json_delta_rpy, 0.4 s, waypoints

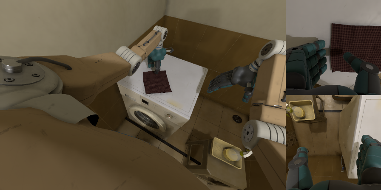R 639 -214 988, 0 0 -100, 1 100 0, 156, tips 0 -96 181, 43 93 184, 14 93 184, -14 93 184, -43 93 184. L 684 287 902, -1 -1 -100, -78 -62 1, 53, tips 0 45 180, 43 -34 184, 14 -34 184, -14 -34 184, -43 -34 184. Camera 84 37 1492, 46 28 -84, 52 -85 0

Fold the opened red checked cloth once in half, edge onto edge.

{"right": {"position": {"x": 0.0, "y": -0.2, "z": 0.2}, "rotation": {"roll": 0.1, "pitch": 0.0, "yaw": 0.4}, "thumb": {"thumb_x": 0.0, "thumb_y": 0.1, "thumb_z": 0.0}, "index": {"index_x": 0.0, "index_y": -0.1, "index_z": 0.0}, "middle": {"middle_x": 0.0, "middle_y": -0.1, "middle_z": 0.0}, "ring": {"ring_x": 0.0, "ring_y": -0.1, "ring_z": 0.0}, "little": {"little_x": 0.0, "little_y": -0.1, "little_z": 0.0}}, "left": {"position": {"x": 2.8, "y": 1.0, "z": -26.1}, "rotation": {"roll": 0.3, "pitch": -0.2, "yaw": -1.0}, "grip": 0.28, "thumb": {"thumb_x": 0.0, "thumb_y": -8.1, "thumb_z": 0.0}, "index": {"index_x": 0.0, "index_y": 3.1, "index_z": -0.5}, "middle": {"middle_x": 0.0, "middle_y": 3.1, "middle_z": -0.5}, "ring": {"ring_x": 0.0, "ring_y": 3.1, "ring_z": -0.5}, "little": {"little_x": 0.0, "little_y": 3.1, "little_z": -0.5}}}
